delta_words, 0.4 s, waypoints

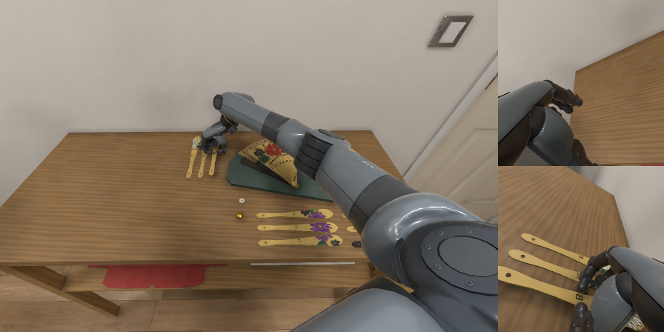R -130 558 606, 0 99 -12, -97 3 24, 5, tips 17 30 107, 25 60 108, 6 44 66, -13 41 59. L -487 273 206, 0 100 0, 42 0 -91, 96, tips 17 13 122, 29 -106 123, 6 -107 125, -18 -107 121. Base. Head -25 46. Camera 568, 0 72 70, 100 0 0

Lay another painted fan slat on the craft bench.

R right 1 down 9 tipaway 0 close 4t501503499i500498499m500500500r500500500 L right 0 B500500500
